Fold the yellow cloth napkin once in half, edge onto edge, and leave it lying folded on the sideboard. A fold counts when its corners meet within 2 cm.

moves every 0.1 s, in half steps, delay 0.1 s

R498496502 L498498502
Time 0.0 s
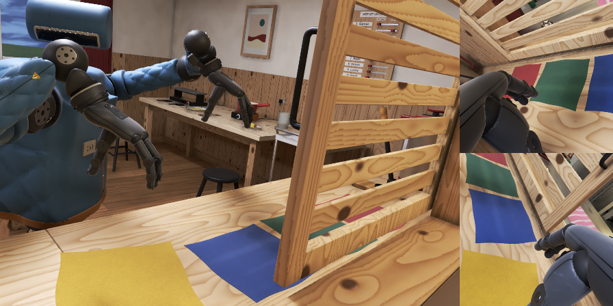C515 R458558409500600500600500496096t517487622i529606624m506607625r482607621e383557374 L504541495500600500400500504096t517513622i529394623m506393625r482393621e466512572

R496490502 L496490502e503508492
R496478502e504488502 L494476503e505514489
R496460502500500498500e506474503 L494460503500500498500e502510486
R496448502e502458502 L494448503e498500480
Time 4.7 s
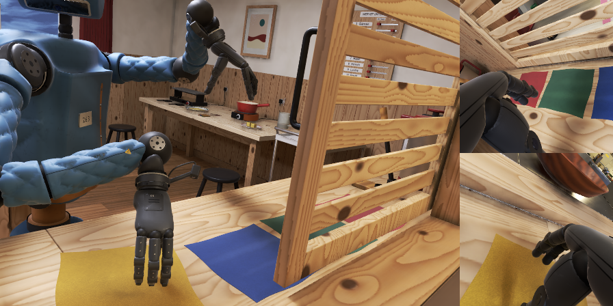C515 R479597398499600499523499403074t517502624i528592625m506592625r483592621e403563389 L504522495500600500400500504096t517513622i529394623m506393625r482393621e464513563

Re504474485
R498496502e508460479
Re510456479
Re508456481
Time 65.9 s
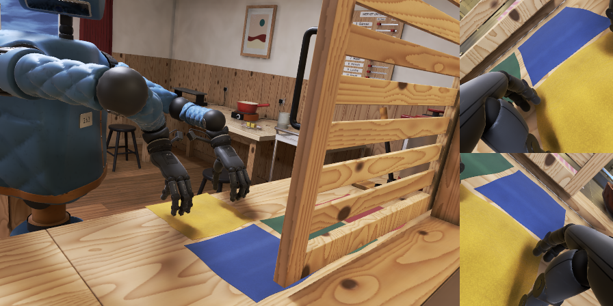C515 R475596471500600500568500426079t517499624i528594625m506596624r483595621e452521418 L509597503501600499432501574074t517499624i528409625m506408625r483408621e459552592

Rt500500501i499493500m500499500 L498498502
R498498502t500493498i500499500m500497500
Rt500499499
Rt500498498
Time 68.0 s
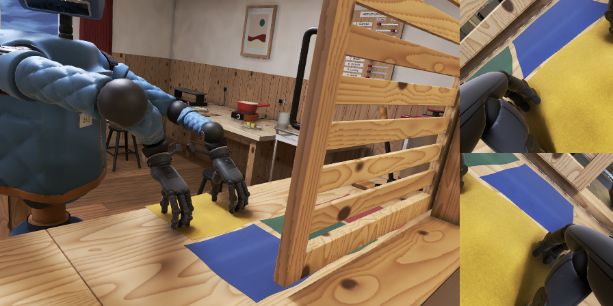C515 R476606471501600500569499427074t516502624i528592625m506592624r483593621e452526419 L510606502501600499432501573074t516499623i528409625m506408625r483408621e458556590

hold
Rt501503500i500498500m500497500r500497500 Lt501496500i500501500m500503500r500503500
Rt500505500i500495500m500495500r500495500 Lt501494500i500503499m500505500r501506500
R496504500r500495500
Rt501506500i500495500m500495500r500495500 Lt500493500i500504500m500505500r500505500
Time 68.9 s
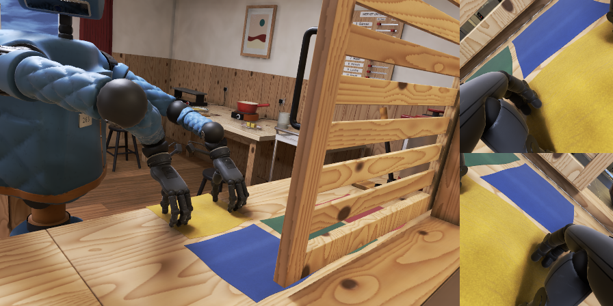C515 R476606471501600500569499427061t517506623i527582625m506585624r484582621e452526419 L510606502501600499432501573061t516494623i527417624m506417624r484419621e458556590

Rt500506500i500495500m500495500r500495500 Lt501493500m500505500r500505500
Rt500504500i500495500m500495500r500495500 Lt500493500i500505500m500505500r500505500
Rt500504500i500495500m500495500r500495500 Li500505500m500504500r500505500
Rt501505500i500495500m500495500r500495500 Lt500494500i500505500m500504500r500505500
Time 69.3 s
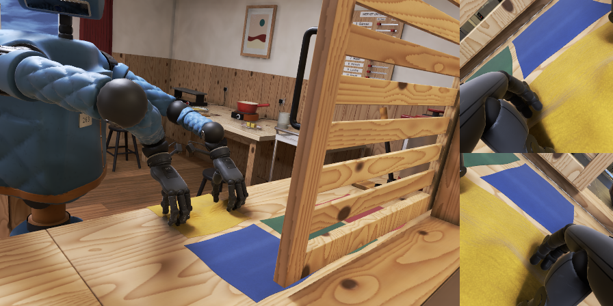C515 R476606471501600500569499427053t516508624i526576625m506579624r485576621e452526419 L510606502501600499432501573050t516490623i526422625m506423624r485425621e458556590

Ri500495500m500495500r500495500 Lt501494500i500505500m500504500r500505500
Rt500506500i500495500m500495500r500495500 Lt501494500i500505500m500504500r500505500
Rt500506500i499495500m500495500r500495500 Li500505500m500504500r500505500
Rt500506500i499494500m500495500r500495500 Lt500494501i500505500m500504500r500505500
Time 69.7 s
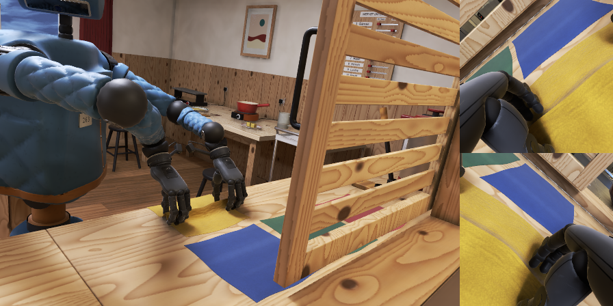C515 R476606471501600500569499427046t516510624i526571625m506574624r485570621e452526419 L510606502501600499432501573043t516486623i526427625m506427624r485431621e458556590

Rt501507500i499494500m500495500r500495500 Li500505500m500504500r500505500
Rt501507500i499494500m500495500r500495500 Lt500494500i500505500m500504500r500505500
Rt501507500i499494500m500495500r500495500 Lt500493500i500505500m500504500r500505500
Rt500507500i499494500m500495500r500495500 Li500505500m500504500r500505500
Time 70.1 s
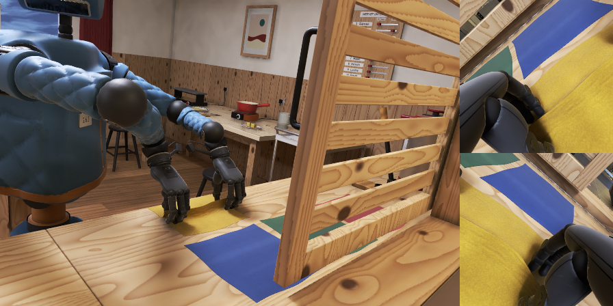C515 R476606471501600500569499427033t517516624i525564625m506567624r486563621e452526419 L510606502501600499432501573033t516483624i525433625m506433624r486438621e458555590

Rt500507500i499493499m500495500r500495500 L498506502t501493500i500505500m500504500r500505500
Rt500507500i499493499m500495500r500495500 Lt501493500i500505500m500504500r500505500
Rt500507500i499494500m500495500r500495500 Lt501493500i500505500m500504500r500505500
Rt500508500i500495500m500495500r500495500 Lt501492500i499505500m500504501r500505500
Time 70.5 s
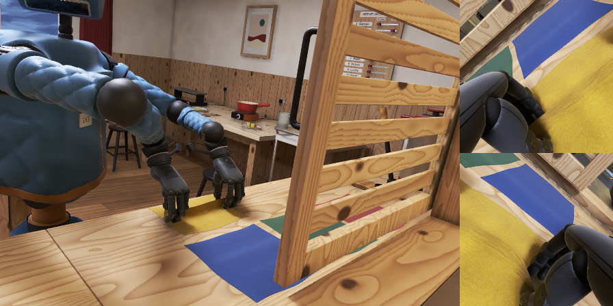C515 R476605471501600500569500427021t516520624i524556625m506561625r487557621e452526419 L510605502501600499432501573023t516478624i525440625m506438624r487444621e458555590

Rt501508500i499494500m500495500r500495500 Lt500492500i499505500m500504501r500505500
Rt501509499i499494499m500495500r500495500 Lt500492500i499506500m500505500r500505500
Rt501503500i500495499m500495500r500495500 Lt500492500i499506500m500506500r500505500
Rm500495500r500495500 Lt501491499i499506499m500506499
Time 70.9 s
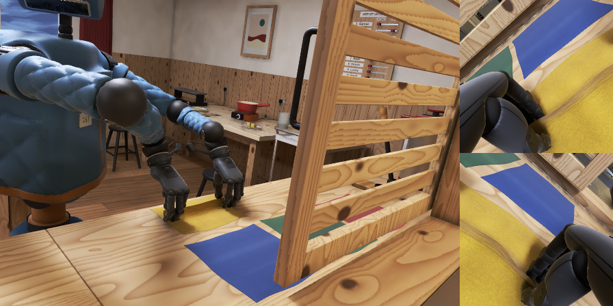C515 R476605471501600500569500427011t516526624i524550625m506555625r487551621e452526419 L510605502501600499432501573012t516473624i524445625m506443625r487449621e458555590

Rm500495500 Lt501491499i499506498m500506499
Rm500494500 L498508502i500505499m500506500r500501500
Rt501509499i500498499m500499499 Lt501496499
Rt501516497i500494498m500498498 Lt501491498i500502499m500501499
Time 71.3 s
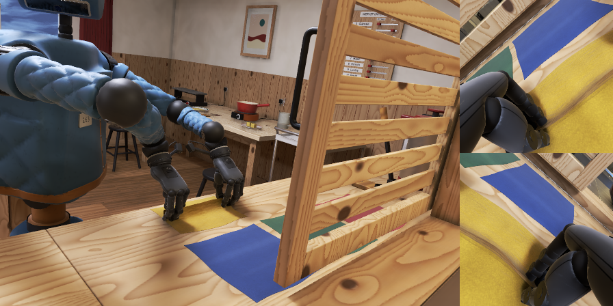C515 R476605471501600500569500427008t516525624i524548624m506550625r487547621e452526419 L510605502501600499432501573003t516469624i524450625m506450625r487452621e458555590

Rt502522495i499491497m500497498 Lt502485496i500506498m500502498
Rt502521494i499490496m500496498 Lt502479494i499508497m500504498
R496506498498500500500 Lt502479493i499509496
Rm500496498
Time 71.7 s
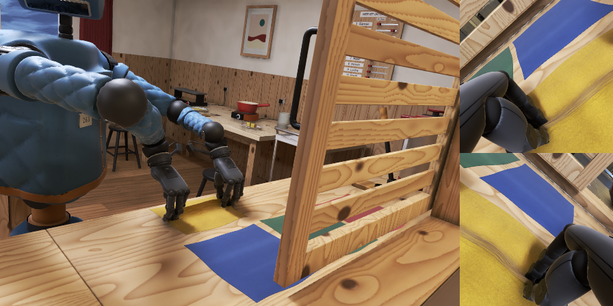C515 R476605471501600500569499427001t516531624i523547624m506549624r487547621e452526419 L510605502501600499432502573000t516467624i524450625m506450624r487452621e458555590

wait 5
L498506504
hold
R494506499 Lt502481494
L497506506
hold
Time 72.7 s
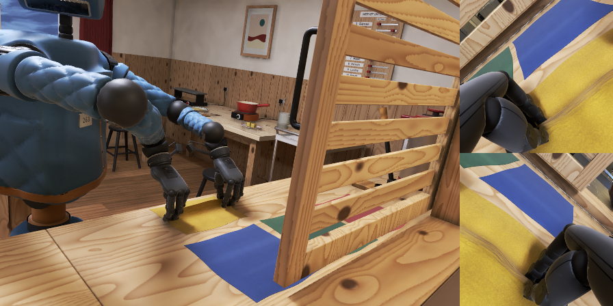C515 R476605471502600500569499427001t516531624i523547624m506549624r487547621e452526419 L510605502501600499432502573000t516466624i524449625m506450625r487452621e458555590

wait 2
L499508506
R492506499
hold
R494506499
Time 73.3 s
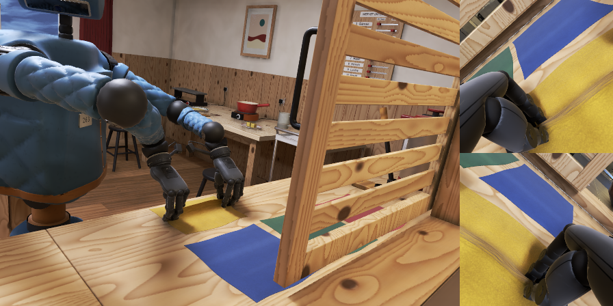C515 R476605471502600500569499427000t516531624i523547624m506549624r487547621e452526419 L510605502501600499432502573000t516466624i524449625m506450625r487452621e458556590

hold
R494506499
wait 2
R494498499500500502500 L501498506
R494486499500500504500 L501488506502500502500
R496466498 L498468504
R494448501e497468490 L496446504
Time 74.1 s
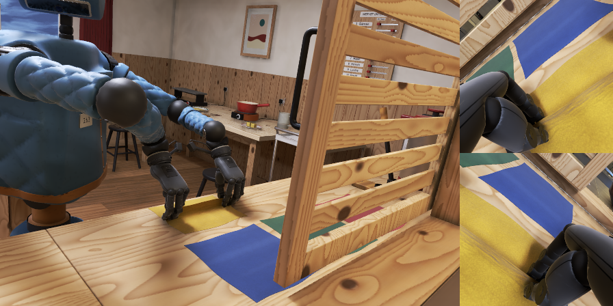C515 R476604471500600500569500427000t516531624i523547624m506549624r487547621e452526418 L510604503500600500432500573000t516465624i524449625m506450625r487452621e458555590

R489434507e500456496 L493432511500498500500
R484426514 L488424521
R477426527500498500500 L480424535
R470430538e509452529 L471428546500498500500
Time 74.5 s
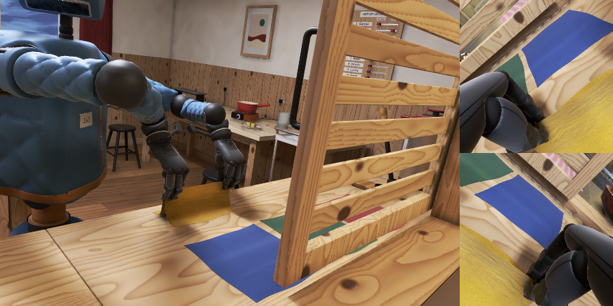C515 R473587474500600501569500428000t516531624i523547624m506549624r487547621e452516418 L507588507500600499431500573000t516465624i524449625m506450625r487452621e460548596

R463440545498496502500e512432549 L466440552502496500500e494472553
R463452547e511430557 L464452555502496500500
R470468540500498500500e507454545 L471466548e493484529
R477484527500498500500e505482530 L480482535500498500500e490496531
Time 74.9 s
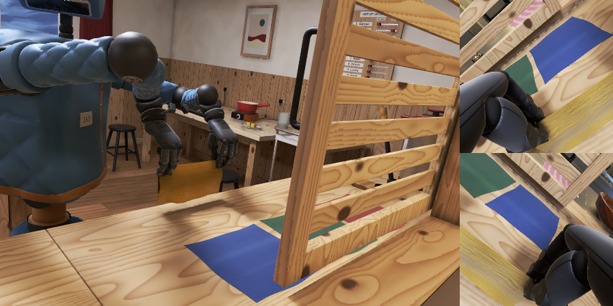C515 R467577482500600500570500429000t516531624i523547624m506549624r487547621e454505427 L501578516501600500430501571000t516465624i524449625m506450625r487452621e458544605

R487494512 L490492519
hold
hold
hold
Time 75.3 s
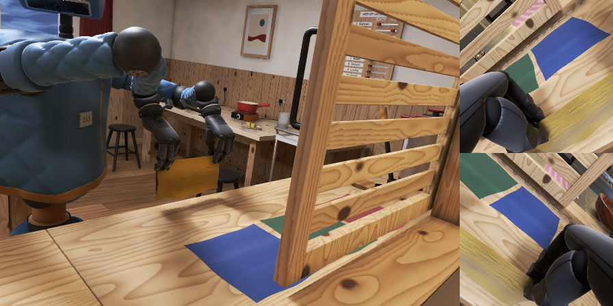C515 R465576485500600500571500429000t516531624i523547624m506549624r487547621e454502431 L499576519500600499429501571000t517465624i524449625m506450625r487452621e457543609

hold
hold
hold
hold
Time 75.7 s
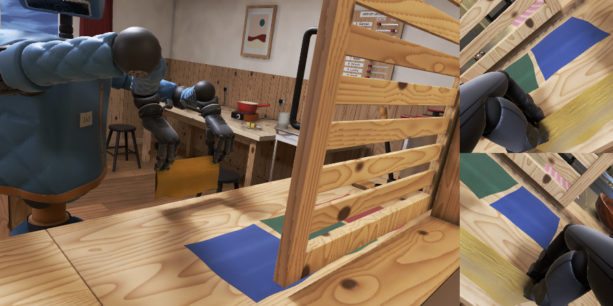C515 R465576485500600500571500429000t516531624i523547624m506549624r487547621e454502431 L499576519500600499429501571000t517465624i524449625m506450625r487452621e457543609

hold
hold
hold
hold
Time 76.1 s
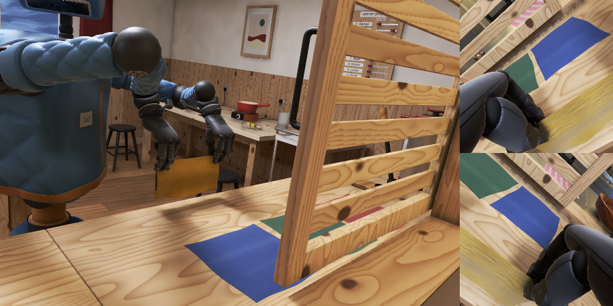C515 R465576485500600500571500429000t516531624i523547624m506549624r487547621e454502431 L499576519500600499429500571000t517465624i524449625m506450625r487452621e457543609

hold
hold
hold
hold
R521510473500500502500 L526508479502498502500
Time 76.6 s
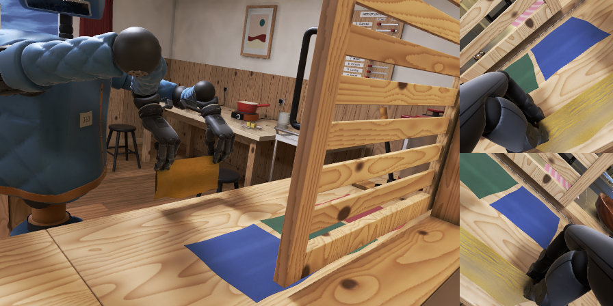C515 R465576485500600500571500429000t516531624i523547624m506549624r487547621e454502431 L499576519500600499429500571000t517465624i524449625m506450625r487452621e457543609

R547520450502500504500 L551520454
R555534439504500504500 L560532443504500504500
R552542442504498504500 L556540447506500503500
R548550446504498504500 L551546452506500503500
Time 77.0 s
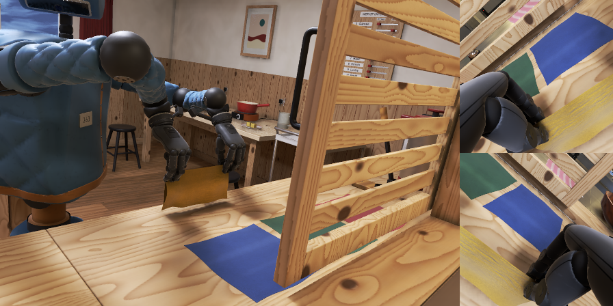C515 R476583474497600503571504430000t516531624i523547624m506549624r487547621e451506419 L510583508497600503429496570000t517465624i524449625m506450625r487452621e461544594

R547552450505500505500e485530461 L547550456504500504500
R543556453505500505500e486528469 L545554458504500504500e505506419
R541554455504500504500 L546554460504500504500
R537550457504500504500 L540546463504500502500
